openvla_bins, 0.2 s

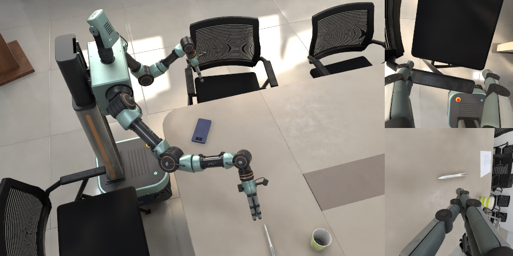R 265 355 1482, 24 96 14, 4 13 -99, 0, tips 0 23 143, 12 23 157, -12 23 157. L 38 -348 2169, 29 53 80, 25 76 -60, 126, tips 0 75 145, 12 -74 147, -12 -74 147. Camera 1477, -4 -61 -79

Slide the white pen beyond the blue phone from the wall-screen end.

146 150 125 125 121 117 0 128 128 128 128 128 128 128 128 128 128 128 128 128 128 128 255 128 128 128 128 128 128 128 128 128
